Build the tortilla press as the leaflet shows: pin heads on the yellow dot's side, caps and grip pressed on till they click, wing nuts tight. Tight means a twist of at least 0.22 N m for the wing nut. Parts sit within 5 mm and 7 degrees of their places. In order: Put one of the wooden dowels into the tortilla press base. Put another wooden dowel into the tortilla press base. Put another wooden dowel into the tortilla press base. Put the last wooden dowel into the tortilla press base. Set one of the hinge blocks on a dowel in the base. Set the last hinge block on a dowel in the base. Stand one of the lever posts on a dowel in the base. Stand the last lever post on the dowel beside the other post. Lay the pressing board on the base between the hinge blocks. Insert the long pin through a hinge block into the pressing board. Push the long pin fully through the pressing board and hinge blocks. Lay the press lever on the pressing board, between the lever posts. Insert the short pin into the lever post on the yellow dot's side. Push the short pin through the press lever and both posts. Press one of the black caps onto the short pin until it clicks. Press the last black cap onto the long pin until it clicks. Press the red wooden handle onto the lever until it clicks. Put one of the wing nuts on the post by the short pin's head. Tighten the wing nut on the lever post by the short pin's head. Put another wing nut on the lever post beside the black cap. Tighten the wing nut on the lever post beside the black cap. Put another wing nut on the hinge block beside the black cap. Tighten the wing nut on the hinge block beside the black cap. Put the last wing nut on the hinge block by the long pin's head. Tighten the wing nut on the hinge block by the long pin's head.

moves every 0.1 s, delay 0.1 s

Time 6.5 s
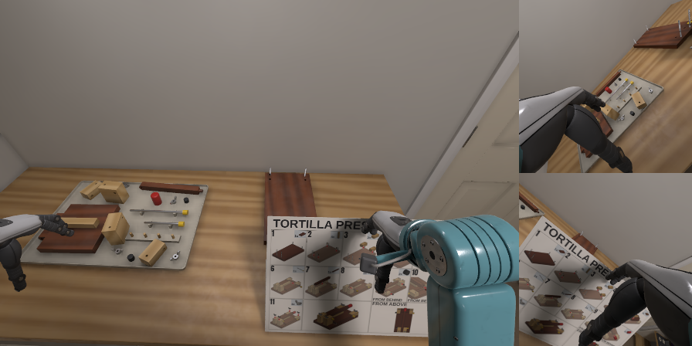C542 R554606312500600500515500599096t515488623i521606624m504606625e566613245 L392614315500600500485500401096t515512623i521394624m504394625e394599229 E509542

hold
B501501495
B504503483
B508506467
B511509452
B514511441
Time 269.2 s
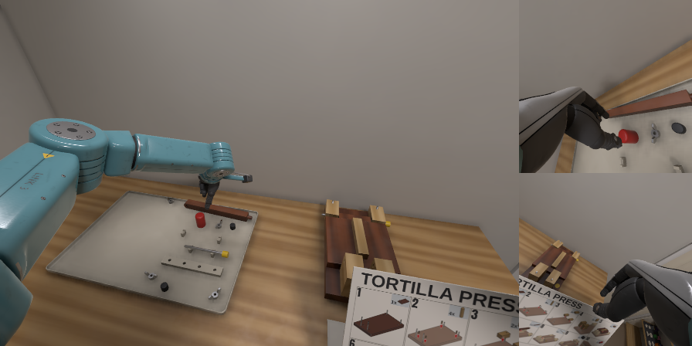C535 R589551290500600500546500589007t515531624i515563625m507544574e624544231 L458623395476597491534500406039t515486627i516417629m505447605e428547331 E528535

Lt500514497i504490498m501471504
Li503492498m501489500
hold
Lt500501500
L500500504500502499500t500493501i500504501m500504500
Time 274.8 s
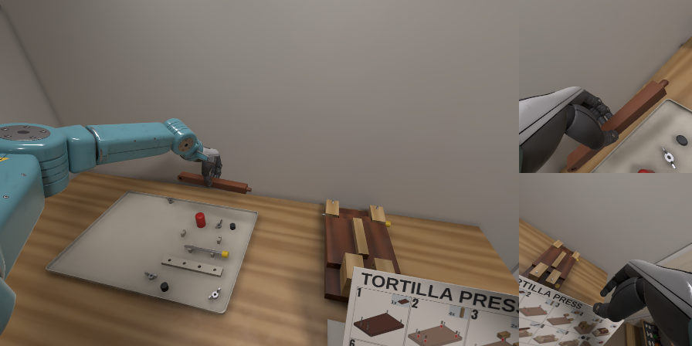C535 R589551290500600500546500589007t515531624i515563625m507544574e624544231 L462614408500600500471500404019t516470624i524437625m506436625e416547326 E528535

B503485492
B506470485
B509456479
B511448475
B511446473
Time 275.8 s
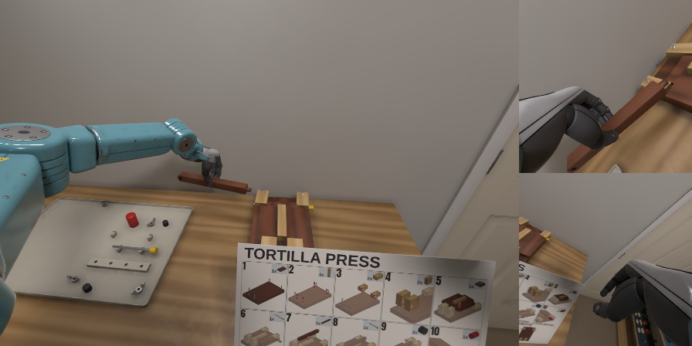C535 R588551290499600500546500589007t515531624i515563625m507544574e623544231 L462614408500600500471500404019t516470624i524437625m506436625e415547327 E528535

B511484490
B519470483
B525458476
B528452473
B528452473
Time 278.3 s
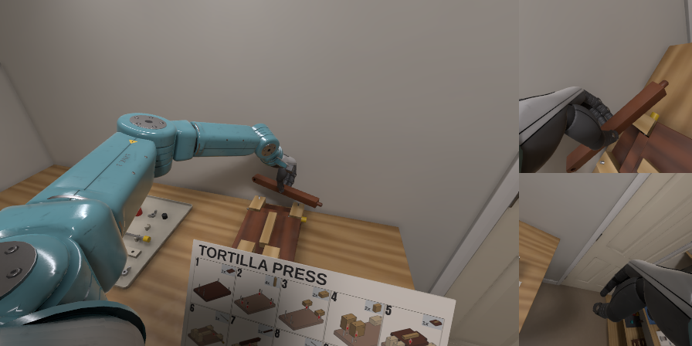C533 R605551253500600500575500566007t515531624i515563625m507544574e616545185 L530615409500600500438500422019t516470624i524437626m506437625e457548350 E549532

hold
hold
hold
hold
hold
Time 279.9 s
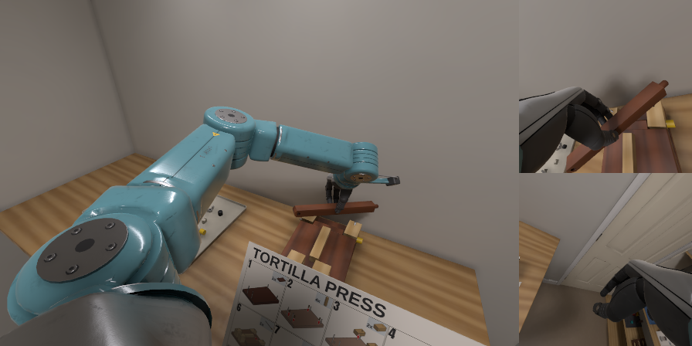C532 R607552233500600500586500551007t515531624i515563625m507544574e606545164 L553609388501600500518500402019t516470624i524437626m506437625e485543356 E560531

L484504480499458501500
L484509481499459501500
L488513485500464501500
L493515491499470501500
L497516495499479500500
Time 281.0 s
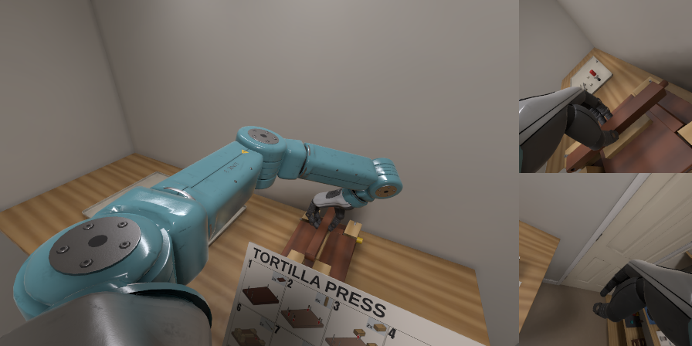C532 R607552233500600500586500551007t515531624i515563625m507544574e606545164 L545619379501600500587500450019t516470624i524437626m506437625e499552351 E560531

L500500500
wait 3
L499500501501500500500
L499500501502501500500
L499502500
L500505499
L500507500
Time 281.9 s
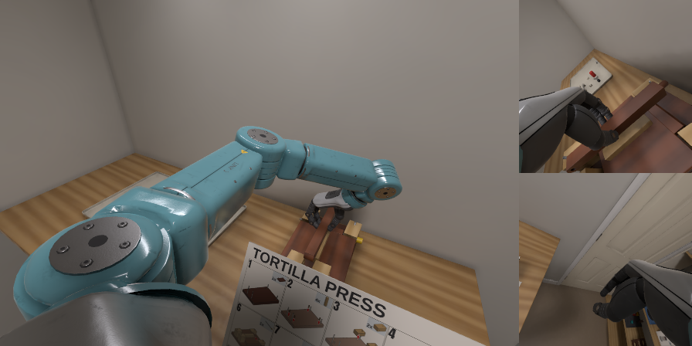C532 R607552233500600500586500551007t515531624i515563625m507544574e606545164 L545619379501600502586500449019t516470624i524437626m506437625e498552351 E560531

L501506500
L501505500
L500505500
Li498511496m500508497
hold
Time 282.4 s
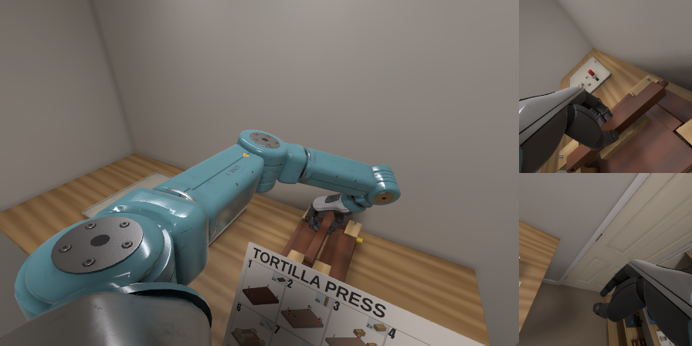C532 R607552233500600500586500551007t515531624i515563625m507544574e606545164 L545623379501600502586500449019t516470624i524437626m506437625e499554351 E560531

hold
L500505500
L500510500
L500511500
L500509500
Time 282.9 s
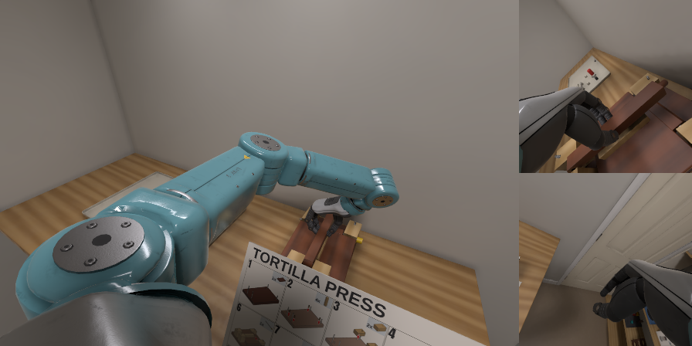C532 R607552233500600500586500551007t515531624i515563625m507544574e606545164 L545625379501600502586500449019t516470624i523437625m506437625e499555351 E560531

L500507500
L500504500
L500502500
hold
hold
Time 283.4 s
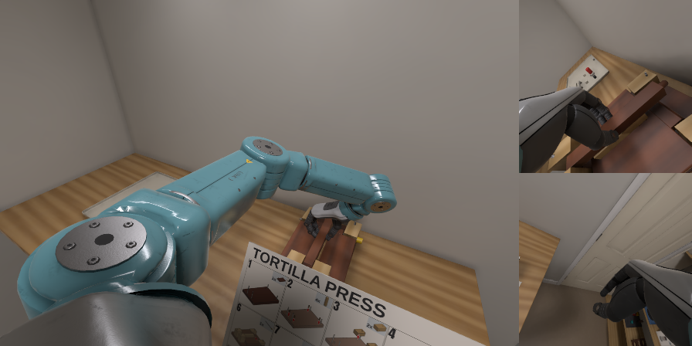C532 R607552233500600500586500551007t515531624i515563625m507544574e606545164 L545628379501600502586500449019t516470624i523437625m506437625e500557350 E560531

Lt502485496i499508498m500506498
Lt501495499i500503499m500502499
Lt500501500i500499500m500499500
Lt500501500i500499500m500499500
Lt500501500i500498500m500498500
Lt500502500i500498500m500498500
Lt500505500i500495500m500495500
hold
Lt500502500
hold
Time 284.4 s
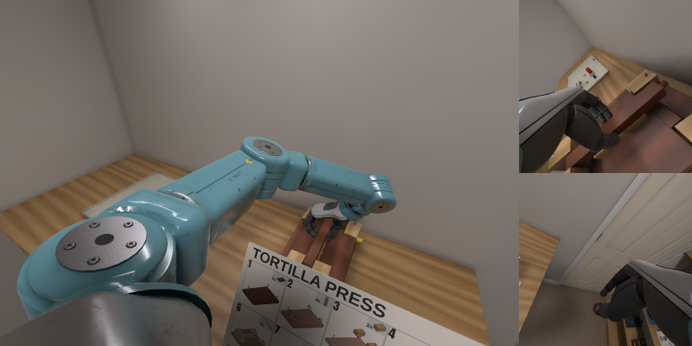C532 R607552233500600500586500551007t515531624i515563625m507544574e606545164 L545628379501600502586500449031t515476625i523431626m507431625e500557350 E560531

L500498500
L500487500e500490503
L500477500
L500480500
L500490500
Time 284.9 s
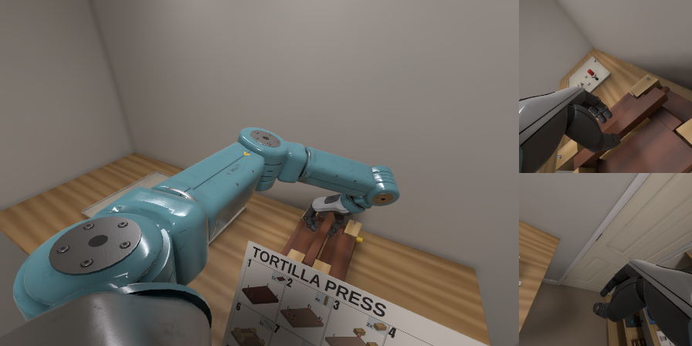C532 R607552233500600500586500551007t515531624i515563625m507544574e606545164 L544622379501600502586500449032t515477625i523430626m507430625e499553351 E560531

L500497500
L500499500
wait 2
Lt499501500i500498500m500501500
Lt499509501i499490502m499508496
Lt499521501i496477501m498519479
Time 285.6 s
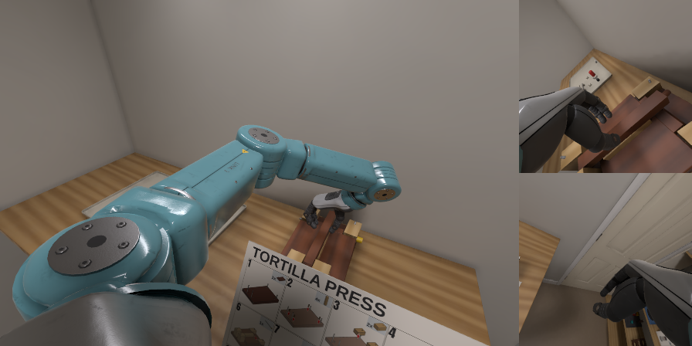C532 R607552233500600500586500551007t515531624i515563625m507544574e606545164 L544620379501600502586500449033t515477625i523428626m506431625e499551351 E560531

Lt500529499i495473499m499525460
Lt501526497i494477496m501516459
Lm501504476
Li497494498m501502491
Lm500500495
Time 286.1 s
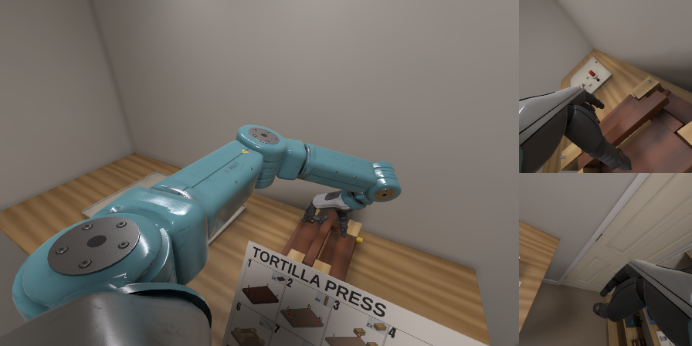C532 R607552233500600500586500551007t515531624i515563625m507544574e606545164 L544620379501600502586500449070t515510623i516395624m506456578e499551351 E560531

hold
Lt500501500
hold
hold
Le499507500
Le498513500
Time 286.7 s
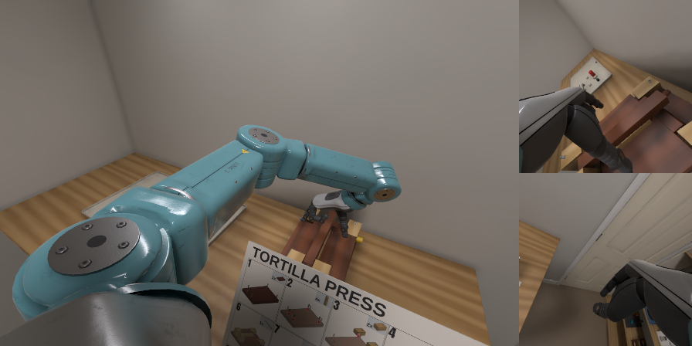C532 R607552233500600500586500551007t515531624i515563625m507544574e606545164 L545620379501600502586500449073t515513623i515394624m506456574e499551351 E560531

Le497516499
Le498514499
Le498515498
hold
hold
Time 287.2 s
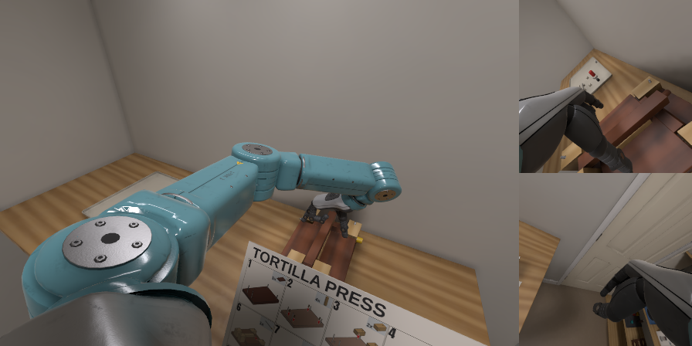C532 R607552233500600500586500551007t515531624i515563625m507544574e606545164 L545621379501600502586500449073t515512623i515394624m506456574e497559351 E560531

hold
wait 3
B499503494
B497509479
B495516461
B493520451
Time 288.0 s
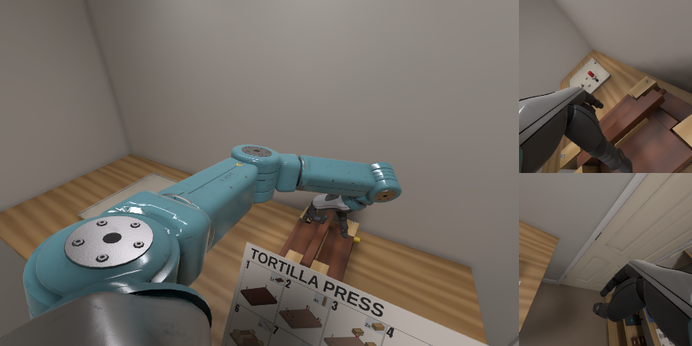C532 R607552233500600500586500551007t515531624i515563625m507544574e606545164 L544621379501600502586501449073t515512623i515394624m506456574e497560351 E560531

B493519451
B495515462
B498508481
hold
hold
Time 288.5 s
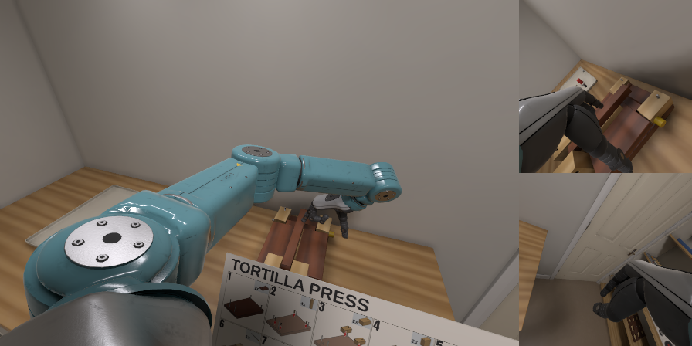C532 R607552233500600500586500551007t515531624i515563625m507544574e606545164 L545621379501600502586500449073t515512623i515394624m506456574e497560351 E560531

hold
hold
hold
hold
hold
hold
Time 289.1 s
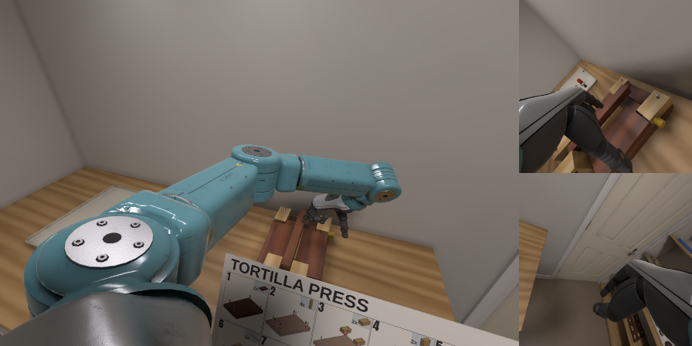C532 R607552233500600500586500551007t515531624i515563625m507544574e606545164 L545621379501600502586500449073t515512623i515394624m506456574e497560351 E560531

hold
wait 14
L498497502503492494500t500493502i500507502
L495494506505484487500t500487502i500513502
L489488513507479482500t500485500i500516498
L484481521508477480500t500488496i500512494
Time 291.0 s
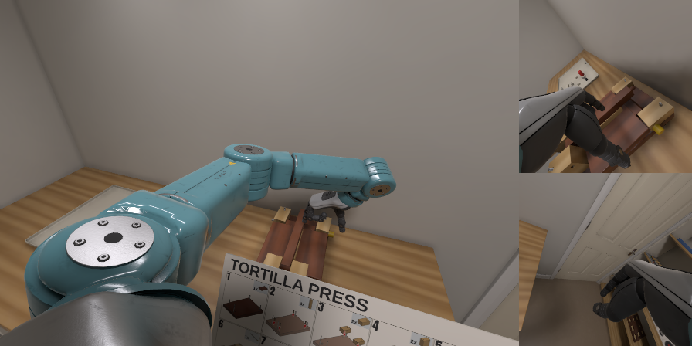C532 R607552233500600500586500551007t515531624i515563625m507544574e606545164 L544619381512599508592492462058t515503625i515405626m506456574e494560352 E560531

L479473529509475479500t500491491i500511487
L475468534508475479500t501488484i501511485
L474469533507479482500t500490486i501510489e466501504
L475472530506483486500t500489491i501510495e472514499
L473475529506485488500t501490497i501509499e477518497
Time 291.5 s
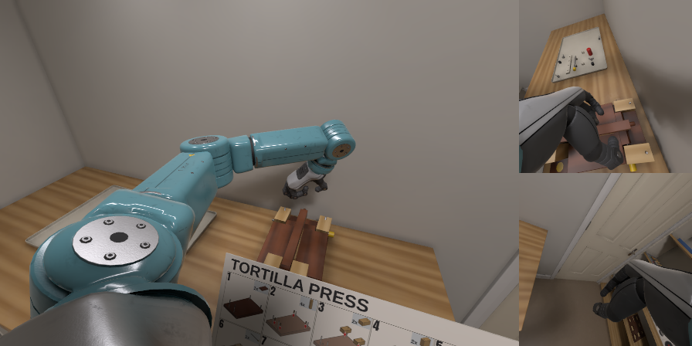C532 R607552233500600500586500551007t515531624i515563625m507544574e606545164 L533604397537587532592462498029t516484608i516425608m506456574e475557356 E560531

L466472531506484487500t501489499i500505500e475515496
L458469533506483486500t501491499i500505500e472509496
L451471532506484486500t500498500i500501500e468504496
L448474529505486488500t500504500i501505499m500500499e465500495
L445479523504488491500t500504500i501503500m500500501e462496493
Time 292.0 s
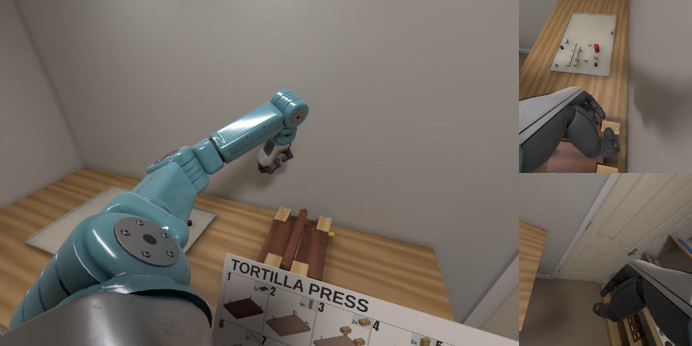C532 R607552233500600500586500551007t515531624i515563625m507544574e606545164 L512589414544573552578440518013t517472606i517433608m506456574e460563354 E560531

L445483517504490492500t500498500e461495491
L448488511503493494500i500501500e465499489
L452492507502495496500t500496500e475508489
L452494505501496497500t500497499i500504499m500500499
L445498502501497498500t501499500i499500500m501500500
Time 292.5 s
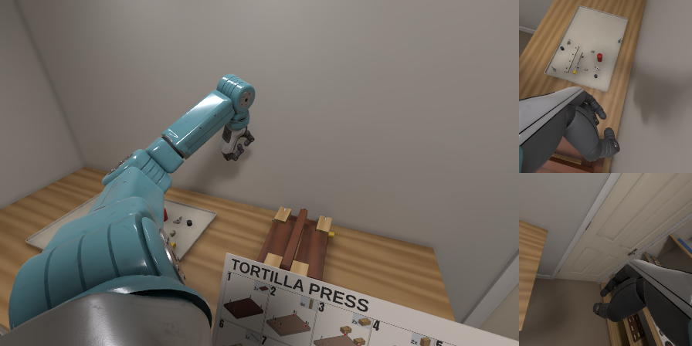C532 R607552233500600500586500551007t515531624i515563625m507544574e606545164 L486582421545565562567430524010t517471607i518436608m506456575e442563349 E560531

L436502499t500498499i500503499m500500499
L432506495t500500501i500499500m500500501
L433508492499500502500
L435512490499501503500t500501500e482516480
L436515488498503504500e480513479
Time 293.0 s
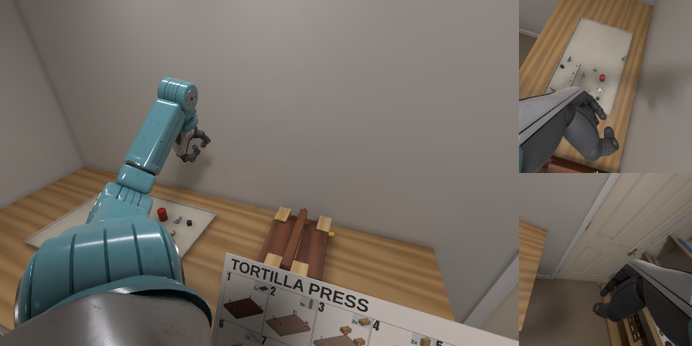C532 R607552233500600500586500551007t515531624i515563625m507544574e606545164 L453583419545564562567429524009t517470607i518437607m506457575e434575340 E560531

L437519485498505506500e481512479
L440524483497507507500e482512477
L444529480496509509500e481512474
L448534478496512511500e481512472
L456539477496516513500e482513468
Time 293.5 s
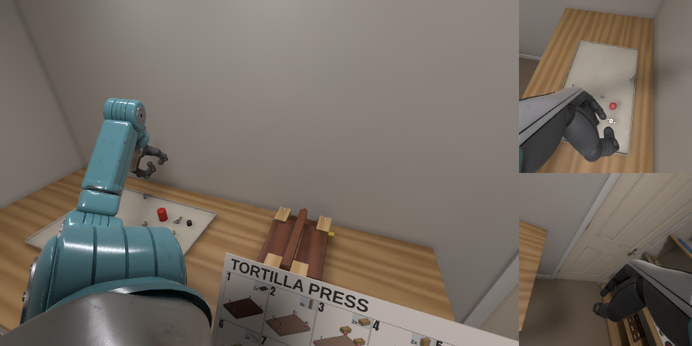C532 R607552233500600500586500551007t515531624i515563625m507544574e606545164 L421594410544572553577439518009t517470606i518436607m506457575e424581328 E560531

L466542477498520516500e483514464
L478541479501527519500
L489537482504532521500
L497535485505535520500e493517461
L502533487504536519500
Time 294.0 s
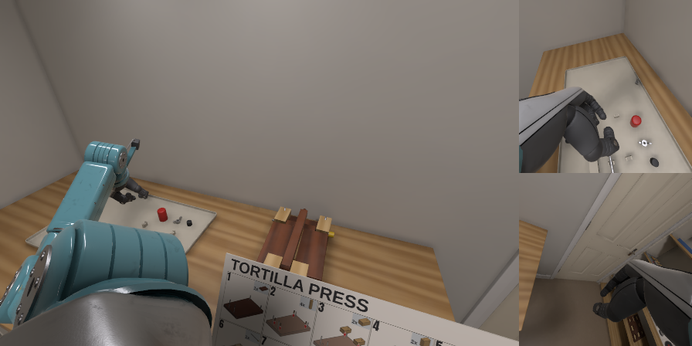C532 R607552233500600500586500551007t515531624i515563625m507544574e606545164 L408615399539586535592467478009t517470606i518436607m506456575e416589309 E560531

L507531490504537518500
L510529491504538518500
L511527492503538517500
L512525493502538516500
L513522495501539515500
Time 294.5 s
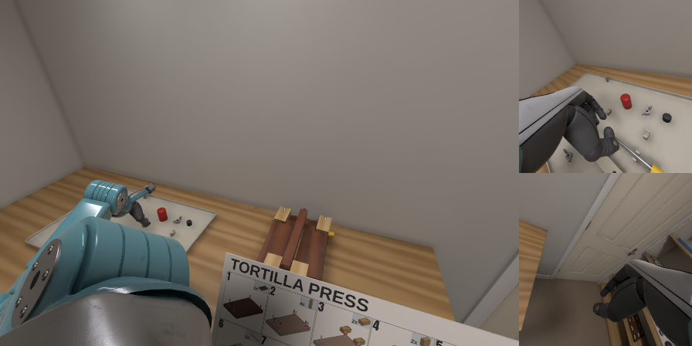C532 R607552233500600500586500551007t515531624i515563625m507544574e606545164 L412631393526595517562497422009t517470606i518436607m506456575e413592294 E560531

L512519496501539514500
L510515497500538512500
L509513498499537511500e494488509
L508510499498536511500e497490514
L507509500498533510500e501495515
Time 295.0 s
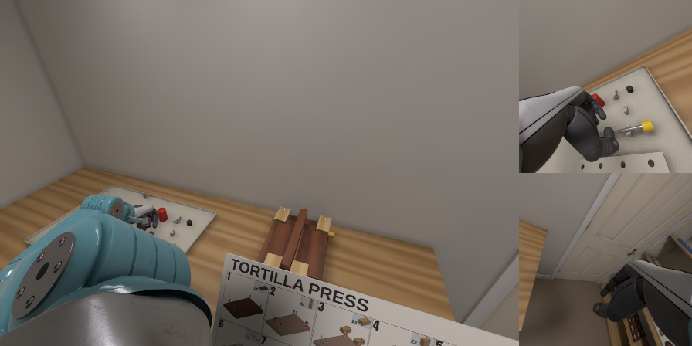C532 R607552233500600500586500551007t515531624i515563625m507544574e606545164 L417640391510599504498504400009t517470606i518436607m506456575e407585293 E560531

L504510500498526508500e505502513
L503512500499517505500
L501508500500509502500
L500503500500503501500
hold
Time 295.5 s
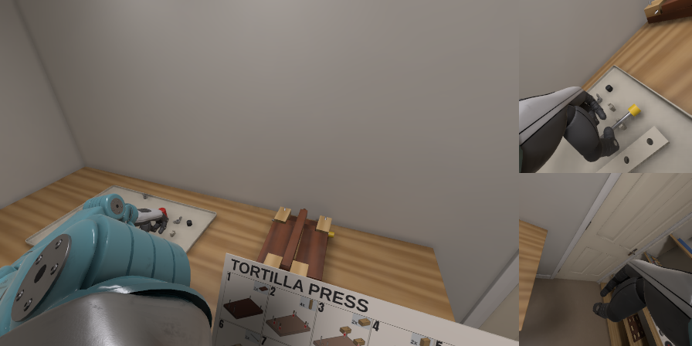C532 R607552233500600500586500551007t515531624i515563625m507544574e606545164 L418645391500600501464501407009t517470606i518436607m506456575e409585299 E560531

hold
L500501500
L501507500
L502514501
L501515501
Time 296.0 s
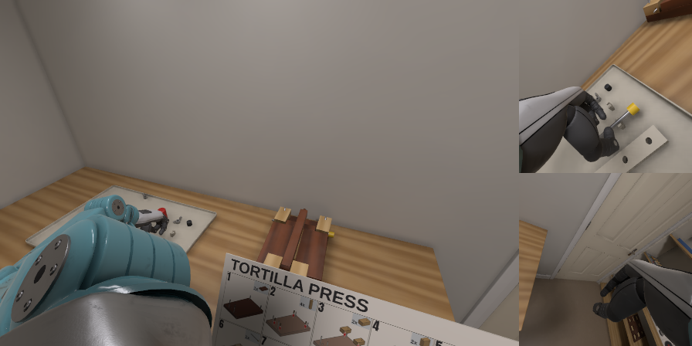C532 R607552233500600500586500551007t515531624i515563625m507544574e606545164 L418647391500600500465500406009t517470606i518436607m506456575e409585299 E560531

L500512501
L500508500
L500505500t500498500i500502500
Lt500495500i500504500
Li500504500
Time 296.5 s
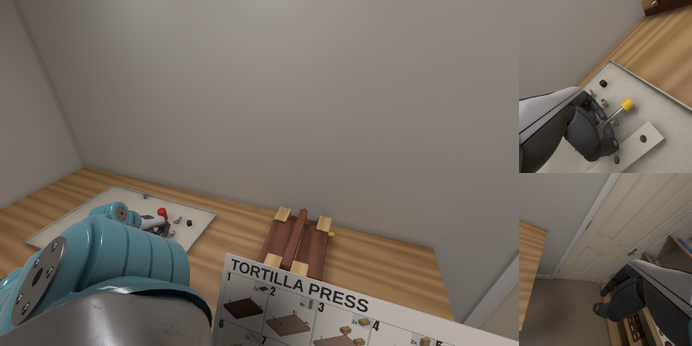C532 R607552233500600500586500551007t515531624i515563625m507544574e606545164 L418652391500600500465500406008t517469606i518437607m506457575e411588300 E560531

Li500505500
Lt500498500i500505500
Li500505500
Lt500498500i500505500
Lt500501500i500502500
